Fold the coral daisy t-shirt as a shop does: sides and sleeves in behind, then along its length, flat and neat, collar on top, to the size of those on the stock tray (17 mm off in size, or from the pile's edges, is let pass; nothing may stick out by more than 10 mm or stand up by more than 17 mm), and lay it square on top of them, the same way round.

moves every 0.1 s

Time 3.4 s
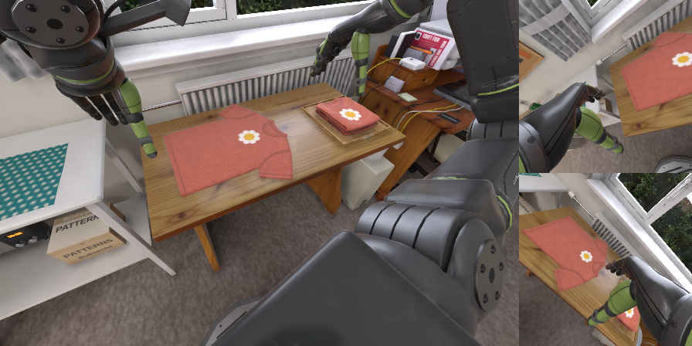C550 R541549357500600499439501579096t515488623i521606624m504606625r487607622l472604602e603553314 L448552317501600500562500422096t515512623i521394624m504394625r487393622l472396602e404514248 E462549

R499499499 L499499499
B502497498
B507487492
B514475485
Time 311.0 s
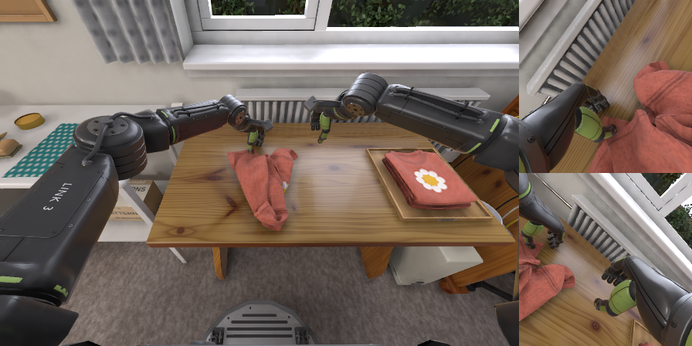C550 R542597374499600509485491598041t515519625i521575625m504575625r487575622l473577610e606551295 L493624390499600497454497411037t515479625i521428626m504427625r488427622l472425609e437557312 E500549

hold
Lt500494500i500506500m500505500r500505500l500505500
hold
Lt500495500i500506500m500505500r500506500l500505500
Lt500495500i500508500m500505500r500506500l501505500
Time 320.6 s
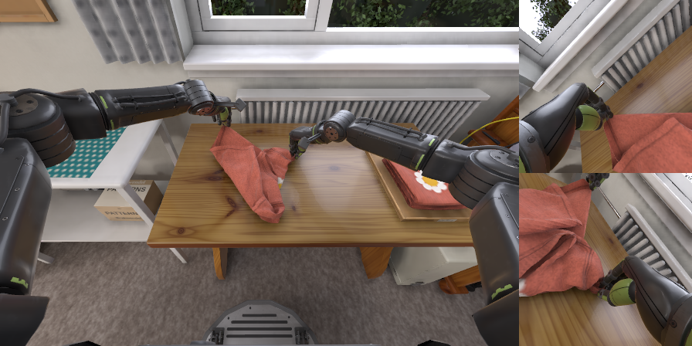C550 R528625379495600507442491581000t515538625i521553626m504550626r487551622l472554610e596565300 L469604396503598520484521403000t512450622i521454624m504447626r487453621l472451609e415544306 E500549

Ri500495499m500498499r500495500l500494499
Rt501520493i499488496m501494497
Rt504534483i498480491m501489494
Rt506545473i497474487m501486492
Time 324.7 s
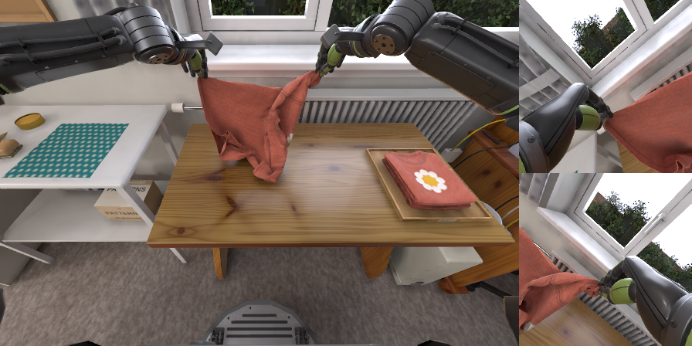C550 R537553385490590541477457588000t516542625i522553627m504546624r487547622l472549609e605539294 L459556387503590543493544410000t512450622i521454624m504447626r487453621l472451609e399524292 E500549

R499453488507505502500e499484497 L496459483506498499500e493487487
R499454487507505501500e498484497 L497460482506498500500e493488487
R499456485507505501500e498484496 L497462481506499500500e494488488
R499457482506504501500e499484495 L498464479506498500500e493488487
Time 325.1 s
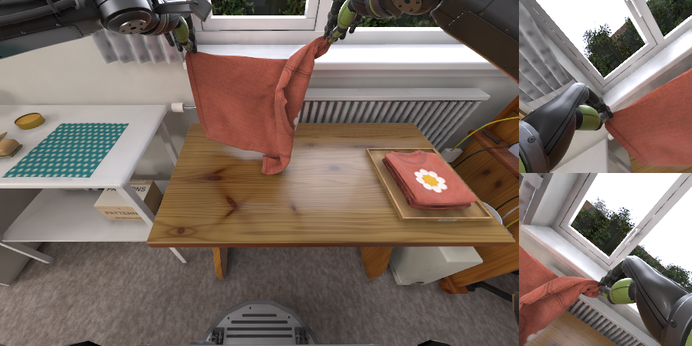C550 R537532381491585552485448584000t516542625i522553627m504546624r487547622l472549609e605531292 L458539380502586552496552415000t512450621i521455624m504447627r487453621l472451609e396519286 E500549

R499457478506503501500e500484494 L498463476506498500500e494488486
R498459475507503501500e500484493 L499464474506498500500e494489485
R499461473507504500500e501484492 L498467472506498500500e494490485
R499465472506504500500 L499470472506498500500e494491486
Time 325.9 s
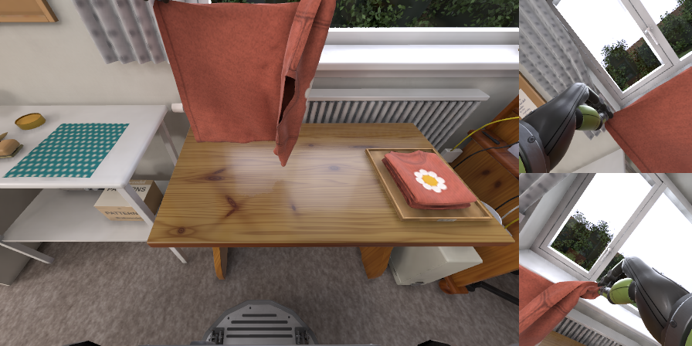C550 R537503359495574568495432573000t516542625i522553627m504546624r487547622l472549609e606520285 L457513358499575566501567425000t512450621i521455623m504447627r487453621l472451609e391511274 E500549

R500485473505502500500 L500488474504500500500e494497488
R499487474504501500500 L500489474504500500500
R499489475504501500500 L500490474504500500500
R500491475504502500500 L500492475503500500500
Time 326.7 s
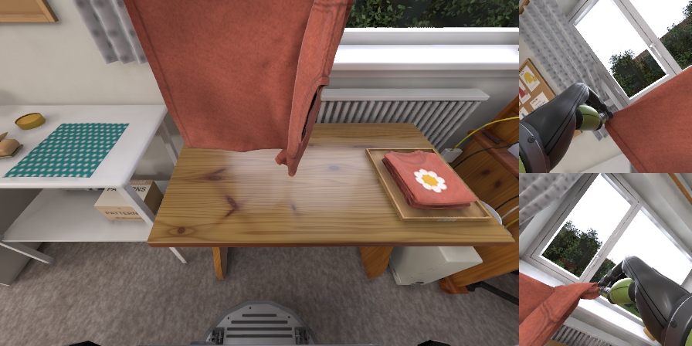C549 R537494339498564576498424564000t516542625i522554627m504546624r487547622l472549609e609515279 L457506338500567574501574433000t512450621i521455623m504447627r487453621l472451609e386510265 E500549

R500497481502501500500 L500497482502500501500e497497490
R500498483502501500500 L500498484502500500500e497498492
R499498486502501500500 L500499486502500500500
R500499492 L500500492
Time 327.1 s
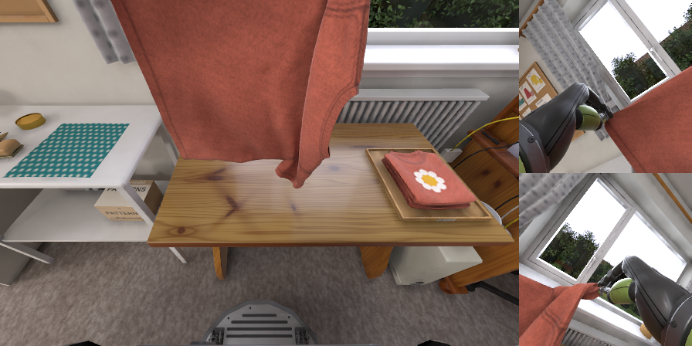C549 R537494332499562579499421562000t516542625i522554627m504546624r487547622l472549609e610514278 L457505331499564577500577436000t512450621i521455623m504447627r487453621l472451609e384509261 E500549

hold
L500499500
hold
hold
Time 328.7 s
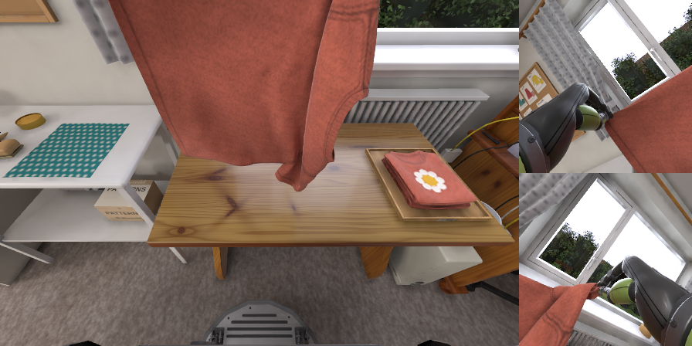C549 R537494331499562579499421562000t516542625i522554627m504546624r487547622l472549609e610514277 L457505330499564577500577436000t512450621i521455623m504447627r487453621l472451609e384509261 E500549

hold
hold
hold
hold
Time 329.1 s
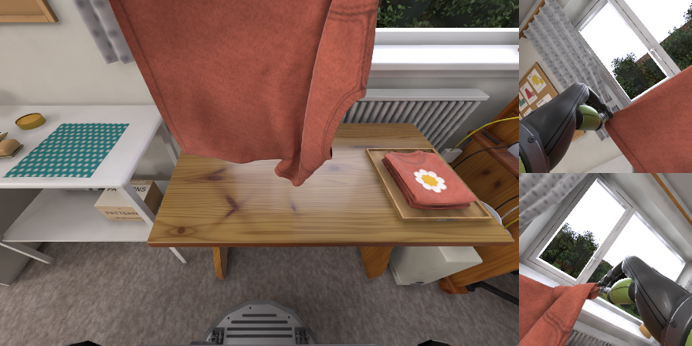C549 R537494331499562579499421562000t516542625i522554627m504546624r487547622l472549609e610514277 L457505330499564577500577436000t512450621i521455623m504447627r487453621l472451609e384509261 E500549

hold
hold
hold
hold
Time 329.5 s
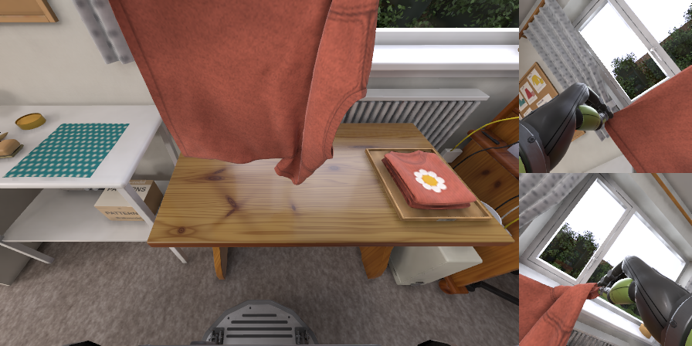C549 R537494331499562579499421562000t516542625i522554627m504546624r487547622l472549609e610514277 L457505330499564577500577436000t512450621i521455623m504447627r487453621l472451609e384509261 E500549

hold
hold
hold
hold
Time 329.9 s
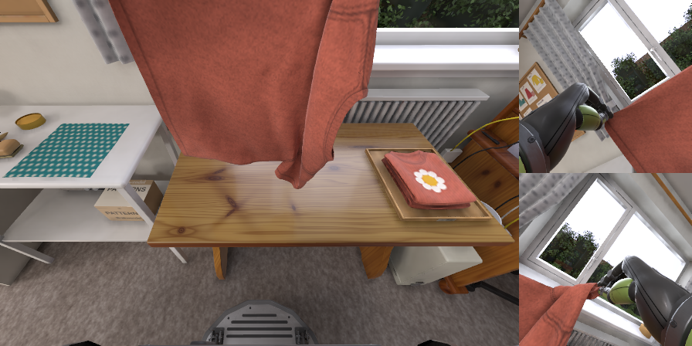C549 R537494331499562579499421562000t516542625i522554627m504546624r487547622l472549609e610514277 L457505330499564577500577436000t512450621i521455623m504447627r487453621l472451609e384509261 E500549

hold
hold
R504497512501499500500 L504495511
R509494524501497500500e506509499 L508490522501500500500
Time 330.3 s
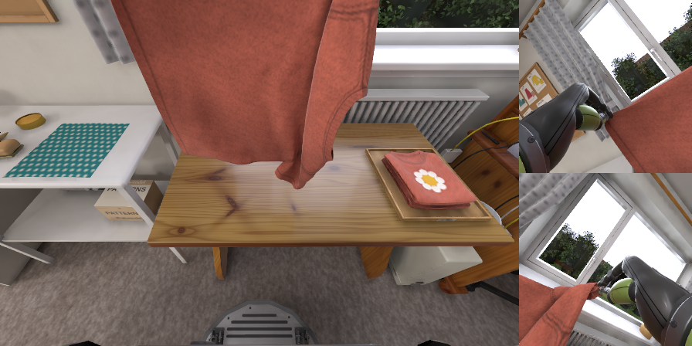C549 R537493332499561579499421561000t516542625i522554627m504546624r487547622l472549609e610515278 L457505331499564577500577436000t512450621i521455623m504447627r487453621l472451609e385508262 E500549

R512495531501497500500 L511490529501501500500
R511495531501497500500 L511490529502501500500
R510496531501497500500 L509490529502501499500
R510495531502496500500 L508490529502501499500e512496513
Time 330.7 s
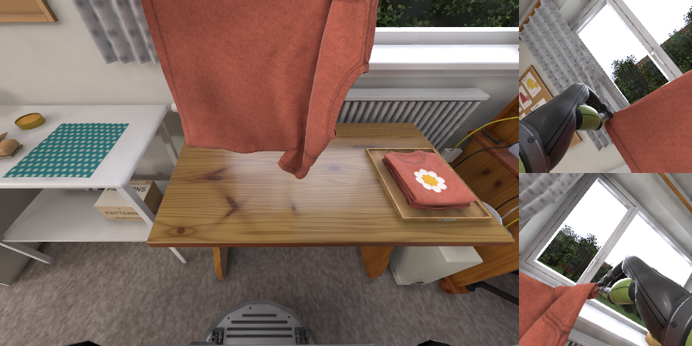C550 R542491347495561579496421561000t516542625i522554627m504546624r487547622l472549609e612519279 L462500345500563578500578437000t512450621i521455623m504447627r487453621l472451609e390507269 E500549

R510496531502496500500 L509491530502501500500e513495513
R511497532502497501500 L509491530502501500500e514497515
R510497533502497501500 L509493531502501500500e513500516
R509498533502496500500 L508494531502502500500e513501515
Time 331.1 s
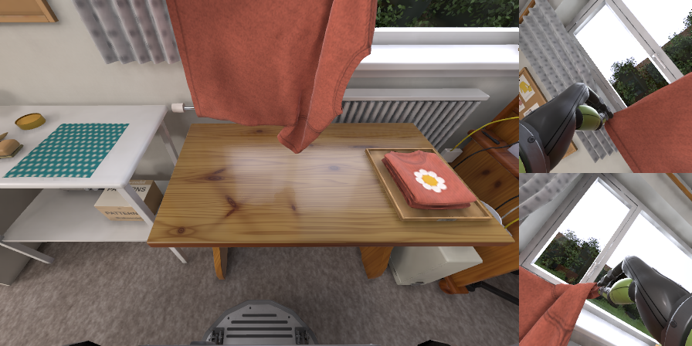C550 R546490362490559580493419559000t516542624i523554627m504546624r487547622l472549609e612523281 L466497359501561579499579439000t512450621i521455623m504447627r487453621l472451609e396505275 E500549

R508498533502496500500 L508495532502502500500e514501516
R508498534502496500500 L507496532502501499500e515502516
R508499535502497500500 L506497533503501499500e515504516
R507500536502497501500 L505499535e515505517
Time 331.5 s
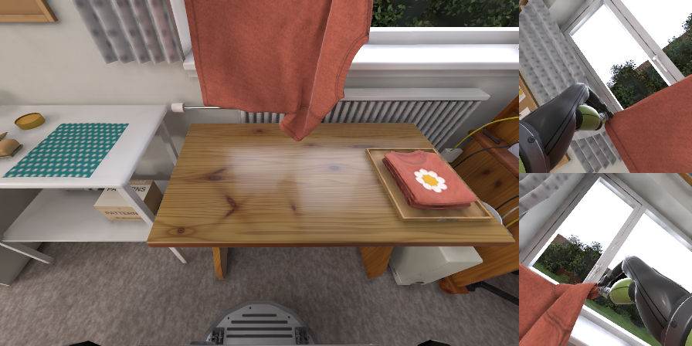C550 R549490378486558580489419557000t516542624i523554627m504546624r487547622l472549609e609525285 L469495374503559580498580441000t512450621i521455623m504447627r487453621l472451609e403506282 E500549

R506501539502497501500 L505500537502501500500e517506519
R507503542502498500500 L506502540502501500500e520507520
R507506544502498500500 L506505543502501499500e523509521
R506508544503498500500 L505506544502501499500e524511521
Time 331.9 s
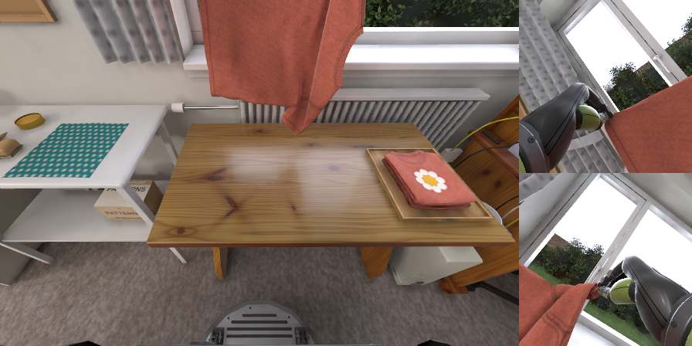C550 R552492396482556580488417555000t516542624i523553627m504546624r487547622l472549609e602526292 L472497392504558581497582442000t512450621i521455623m504447627r487453621l472451609e412509291 E500549

R505511542503498500500 L504508541502501500500e524513520
R505512538502498501500 L504509537503501500500e524513519
R504512530502498501500 L503510529
R502513521502498500500 L501511521502501499500
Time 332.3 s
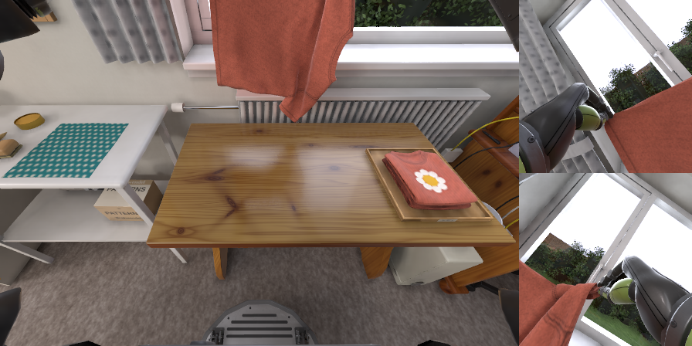C550 R554498413478554581486416553000t516542624i523554627m504546624r487547622l472549609e593528299 L473501409505556583496583444000t512450621i521455623m504446627r487453621l472451609e422514298 E500549

R500515509500498499500 L499514511500501499500
R497518497497498499500 L498518502497500500500
R494522484495498499500 L494525497495500501500
R490527474494498498500e524508488 L492531496494500501500
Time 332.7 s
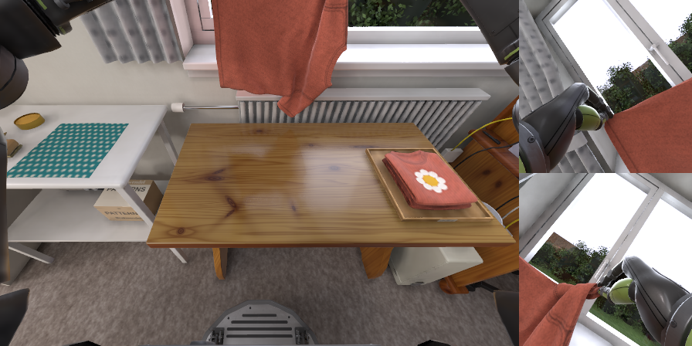C550 R553507414476558578483418555000t516542624i523553627m504546624r487547622l472549609e595532299 L473510412506559580495581441000t512450621i521455623m504447627r487453621l472451609e421518300 E500549

R488530469493498498500 L490537496493500500500e488509500
R487530467492497498500 L490538495492500500500
R487530468492497498500 L490536493492500501500
R487528470493498497500 L491532491493500501500
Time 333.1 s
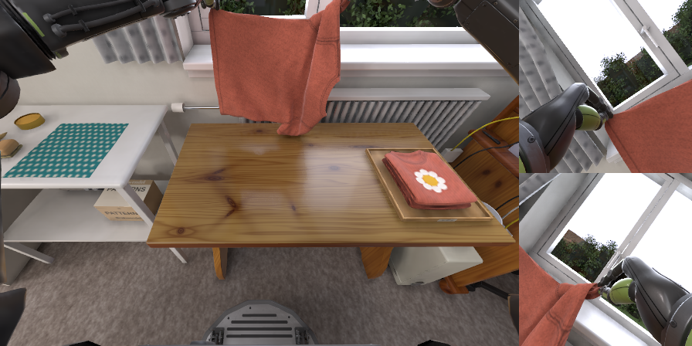C550 R548520400476566571479425563000t516542624i523554627m504546624r487547622l472549609e606537292 L469527410505568573495573432000t512450621i521455623m504447627r487453621l472451609e415522300 E500549

R488527471493498497500 L490529488493500501500
R488526472492498498500 L490528484493500500500e486504495
R488526472492498498500 L491527481493500500500e485502493
R488526472493498497500 L490526480493500501500
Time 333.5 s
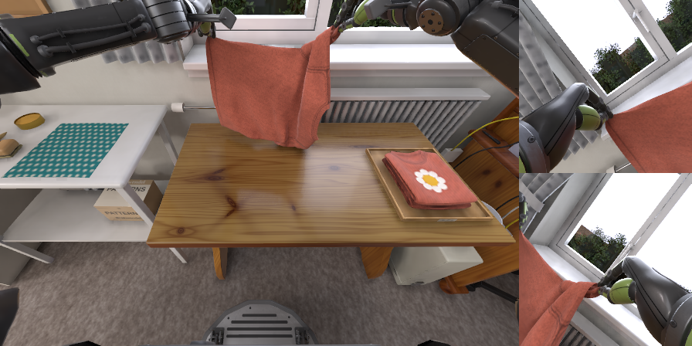C550 R543533387477574563475433570000t516542624i523554627m504546624r487547622l472549609e612540288 L465541403505575566495566425000t512450621i521455623m504447627r487453621l472451609e408524297 E500549

R489525473494499497500 L490526479493500501500
R489525473493499498500 L490527479493500501500
R489524474493498498500e506501493 L491526478494500501500
R489524475494498498500 L490525476494500500500
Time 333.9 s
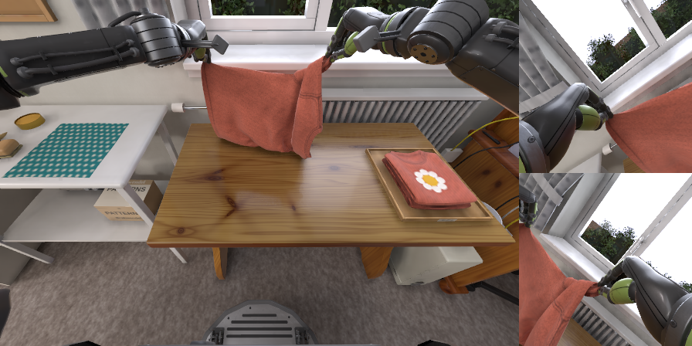C550 R539545376479580555471441575000t516543624i523554627m504546624r487547622l472549609e615542284 L461553394504581558494558419000t512450621i521455623m504447627r487453621l472451609e401527294 E500549

R489523475494498498500 L490524473494500500500
R490523476494499498500 L490524473495500501500e485504489
R491523476494499498500 L491524473495500501500t509468479e486503489
R491522476495498497500 L492523473495500500500
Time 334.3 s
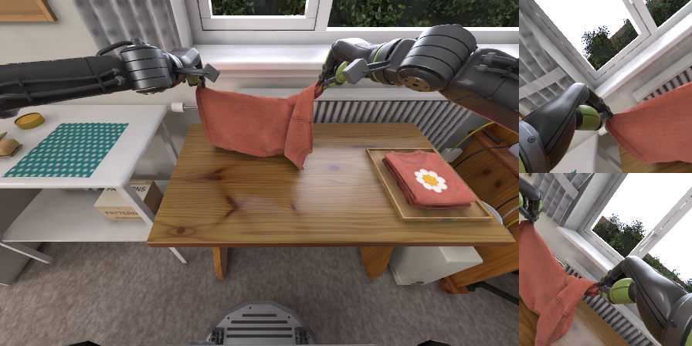C550 R536556365480585548468448579000t516543624i523554627m504546624r487547622l472549609e617544282 L457564382504586552494552415000t512450621i521455623m504446627r487453621l472451609e393530289 E500549

R491522476495498497500 L492524473494500500500
R492522477494499498500 L493524474494500501500
R493522477494499498500 L493523475494500501500
R493522477494498497500 L494523475495500501500
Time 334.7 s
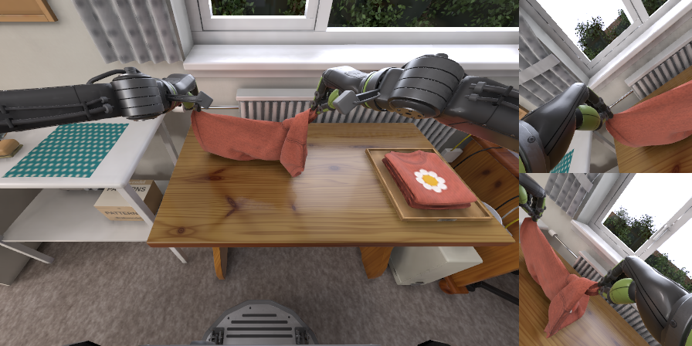C550 R532566355483590541465456582000t516543624i523554627m504546624r487547622l472549609e619546281 L454576371503590544494544411000t512450621i521455623m504446627r487453621l472451609e388534285 E500549

R494522477494498497500 L495523475495500500500e490505491
R494521477494499498500 L495523476495500500500
R495520478494499498500 L495522476495500501500
R495520479494498497500e501499499 L495522476495500501500
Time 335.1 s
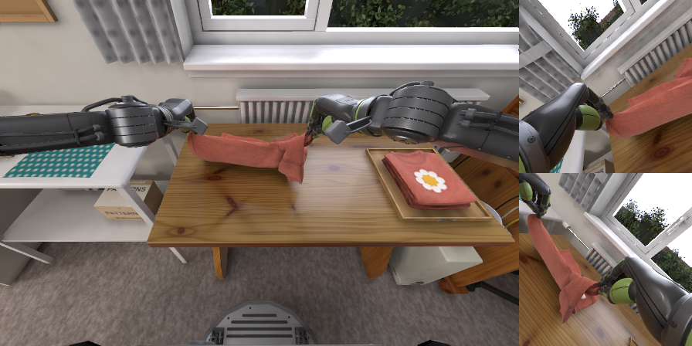C550 R530576345485593533461464585000t516543624i523554627m504546624r487547622l472549609e619549281 L452586360503593538493538408000t512450621i521455623m504446627r487453621l472451609e384537281 E500549

R495520479494498497500 L495521476495500500500
R496519480495498498500 L496520476495500500500
R496520481496499498500 L496520477495501501500
R497520482496499498500 L496519478496501501500e494505493
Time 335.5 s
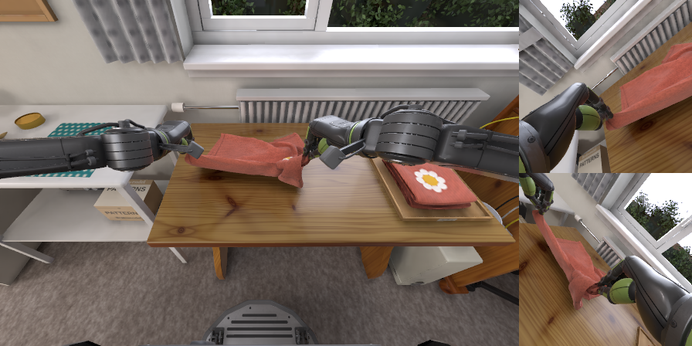C550 R529585336488596525458472586000t516543624i523554627m504546624r487547622l472549609e619549280 L451596349502595531493531405000t512450621i521455623m504446627r487453621l472451609e380541278 E500549

R497519482496498498500 L496519477496501501500e493505492
R497518483496498498500 L497518477496501500500e494507492
R497518483497499498500 L497518478496501500500e494508492
R497517484497499499500 L497517479497502501500e494508492
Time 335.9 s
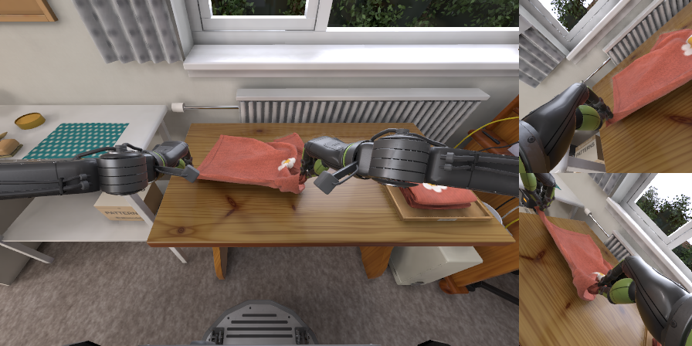C550 R528594328490598520455478587000t516543624i523554627m504546625r487547622l472549609e619552281 L449604339502597525491525404000t512450621i521455623m504446627r487453621l472451609e378544274 E500549

R498516485497499499500 L497517480497502501500e495507493
R498516486497499498500 L497516480497501500500e496507493
R498517486497499498500 L497515480497501500500
R499515487497499499500 L497515481497501500500
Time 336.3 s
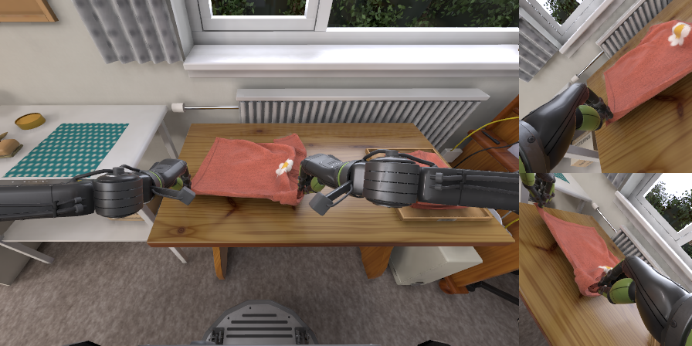C550 R527601322492599515454483587000t516543624i523554627m504546624r487547622l472549609e619555281 L448612331502598521489521403000t512450621i521455623m504446627r487453621l472451609e375547271 E500549

R499514488498499499500 L498514482497501500500
R499513489498499499500t507537476m501493496 L499512484497501501500
R499508493 L499507489
hold
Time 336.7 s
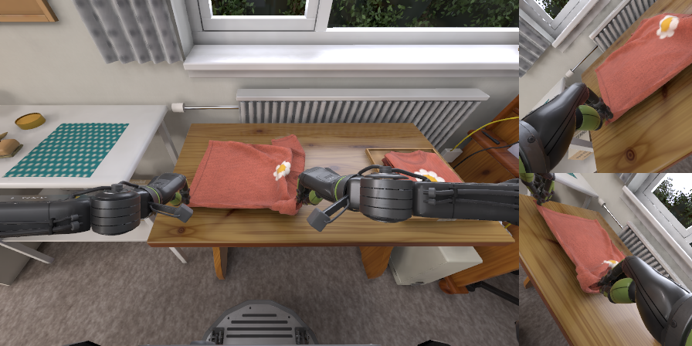C550 R526607318493599512453486587000t515546623i523555627m504542622r487547622l472549609e619558281 L447617324502599517487517402000t512450621i521455623m504446627r487453621l472451609e374550269 E500549

hold
R501499499
hold
hold
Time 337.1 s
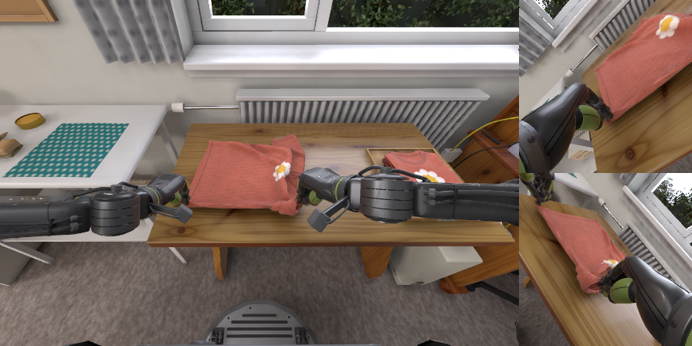C550 R527607318493599512452486587000t515546623i523555627m504542622r487547622l472549609e619558281 L447617324502599517487517402000t512450621i521455623m504446627r487453621l472451609e374550269 E500549

hold
R500500500
R501500500
hold
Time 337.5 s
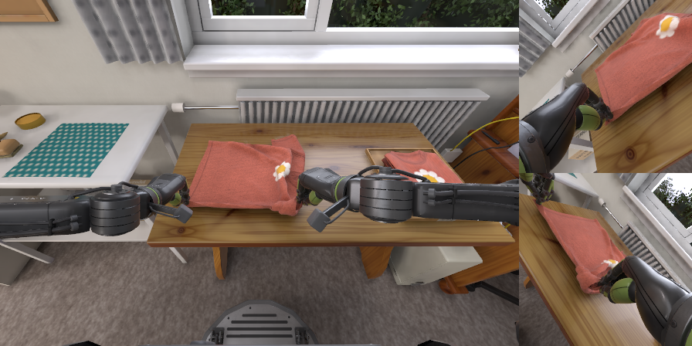C550 R527607318493599512452486587000t515546623i523555627m504542622r487547622l472549609e619558281 L447617324502599517487517402000t512449621i521456623m503446627r487453621l472451609e374550269 E500549

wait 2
R500499500
Rt505531481i496474488m501497498r500503500l500503501 Lt508473483i499512493m501513493r500497501l500498500
Rt502508495i498496498m499513503r499512501l498512502 Lt505496496i500495500m501499497r500491501l498490501
Rt500481501i499514499m499530505r499523502l499523502 Lt504524503i501477503m501484499r499473502l498478501
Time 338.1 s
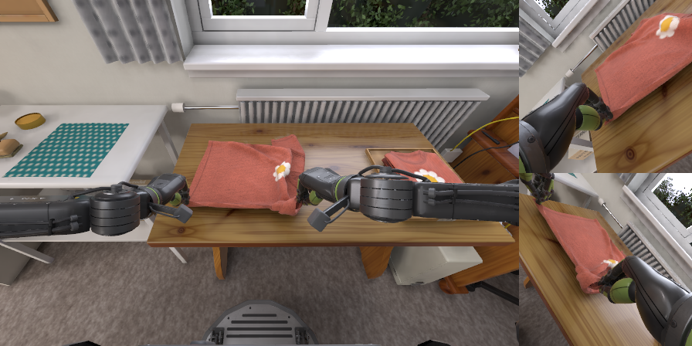C550 R527607318493599512453486587000t516547623i523557628m506544623r487551622l471553610e619558281 L447617324502599517487517402000t511449621i520454623m502444626r487449622l472448610e374550269 E500549

Rt499471502i499519499m499531503r500522500l500523500 Lt505529504i501472503m501480500r499473500l500477500
Rt499464502i498520498m499521502r501514499 Lt504536505i501476503m501484500r501481499
Rt500482501i499511499m500510499r501509498l502508499 Lt501519501i500485500m500490499l501491499
Rt500495500i499503499r500506499l501505499 Lm500496499l501494499
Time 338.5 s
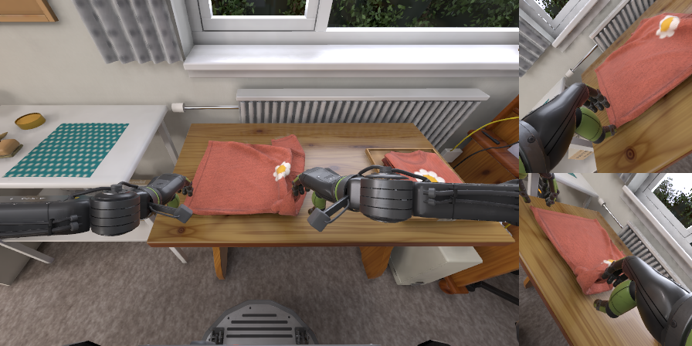C550 R527607318493599512452486587046t515515624i521578626m504574626r487574622l472576610e619558281 L447617324502599517487517402042t515482624i521427625m504424625r488423622l471424610e374550269 E500549

Rr500504500 Lm500498500
Ri500499500
hold
Lt500499500
hold
R501497499 L500498499
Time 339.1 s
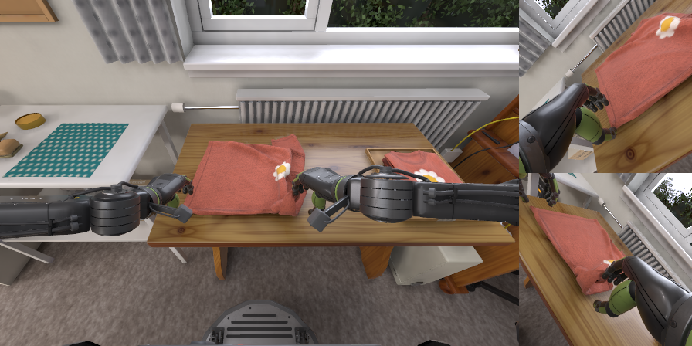C550 R527607318493599512452486587046t515516624i521577625m504577626r487578622l472580609e619558281 L447617324502599517487517402046t515484624i521422625m504422625r488422622l472420609e374550269 E500549

R503493499500501500500 L498494498
R505489500500502500500 L496490497499500500500
R506486502499502500500 L496487497
R507485503499503499500 L496486497499500500500
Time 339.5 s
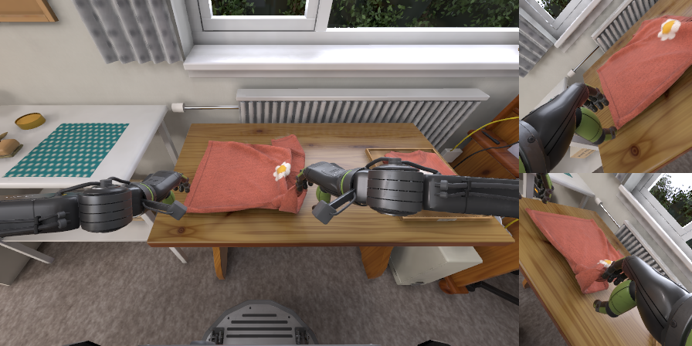C549 R529602319494599511455487588046t515516624i521577625m504577626r487578622l472580609e620556280 L446613323502599516487516402046t515483624i521422625m504422625r488422622l472420609e373548266 E500549

R508485504499503499500 L497486498498500500500
R509487507499505500500 L498486501
R510489510499508500500 L499485505498499501500e503489503
R511490517499511500500 L501485514497498501500
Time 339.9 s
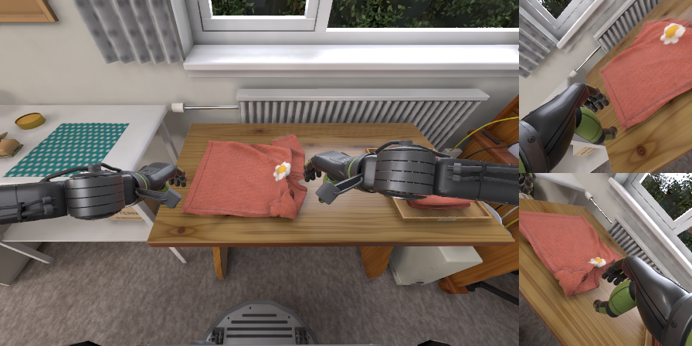C549 R533597323496599511464488592046t515516624i521577625m504577626r487578622l472580609e621553279 L445607325501599513488513402046t515483624i521422625m504422625r488422622l472420609e372545264 E500549

R513491526498514500500 L502485526
R514491533498515500500 L504486537498499500500
R513492538498515499500e490491513 L504487545497498500500
R511494539499515499500 L505489547497498500500
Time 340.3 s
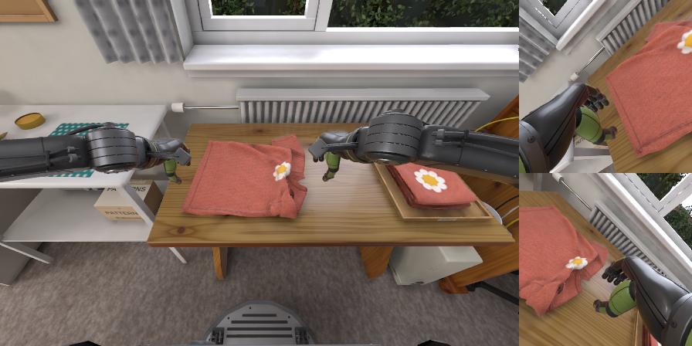C550 R538594338498600508485492599046t515516624i521577625m504577626r487578622l472580609e618550283 L446601342501600509491509401046t515483624i521422625m504422625r488422622l472420609e377540273 E500549

R508495537499516499500 L505491546498498500500e522487528
R504498533499515500500 L505496542498498501500
R501501529499514500500 L505499537
R500504526499513500500 L506504532499499500500
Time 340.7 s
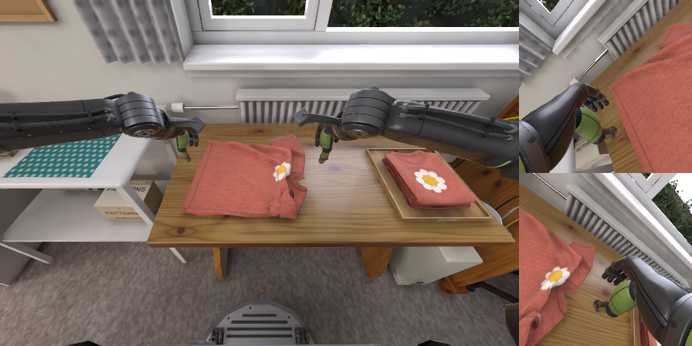C550 R540594352500600506508494600046t515516625i521577625m504577626r487578622l472580609e610549291 L448601360500600505493505400046t515483624i521422625m504422625r488422622l472420609e387536284 E500549

R500507524499512500500 L506506531499499499500
R500510521499511500500 L507508529499499500500e520501519
R499511519499511500500 L507509527499499500500
R499511518500510500500 L507510524
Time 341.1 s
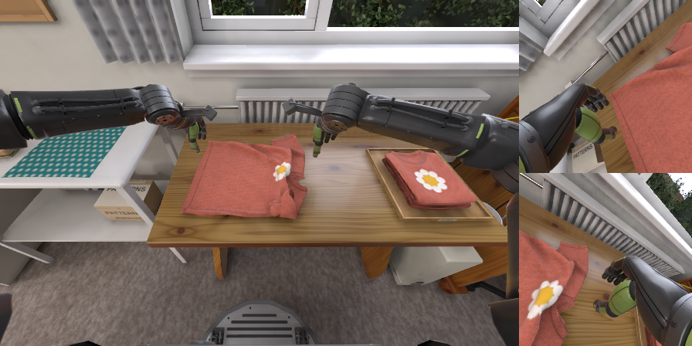C550 R539598361501600503523496597046t515516624i521577625m504577626r487578622l472580609e602551298 L450604371500600503494503400046t515483624i521422625m504422625r488422622l472420609e395537293 E500549

R499512515500509500500 L506511521500499500500
R498511513499508500500 L505510519500499500500
R498509510499506500500e488501508 L505509516500499500500
R499506506500504500500 L503506510
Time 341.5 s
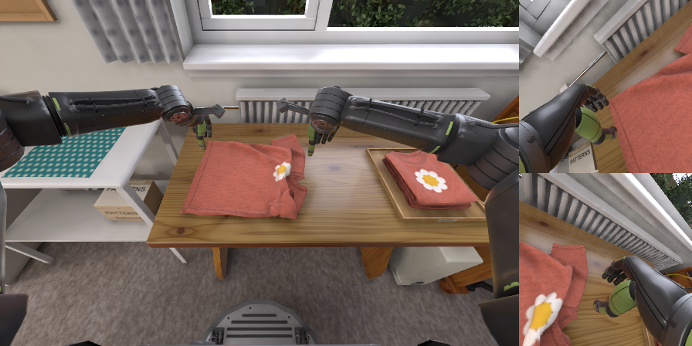C550 R539604367501600502535498594046t515516624i521577625m504577626r487578622l472580609e596553301 L453609381500600502496502400046t515483624i521422625m504422625r488422622l472420609e402541299 E500549

R500502502501502500500 L502502503
hold
L500499499500500500500
hold
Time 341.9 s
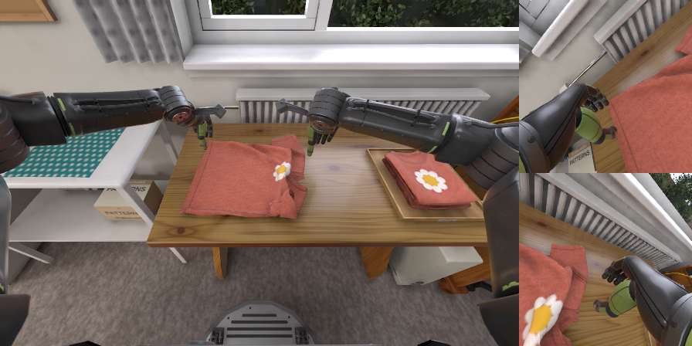C550 R538604368501600502536497593046t515516625i521577625m504577626r487578622l472580609e596553302 L453610381500600502496502400046t515483624i521422625m504422625r488422622l472420609e403541300 E500549

L500499499
R499500499 L500500499
R498503498500499500500 L500501499
R496507496500498500500 L500504499
R495510495500497500500 L500506499
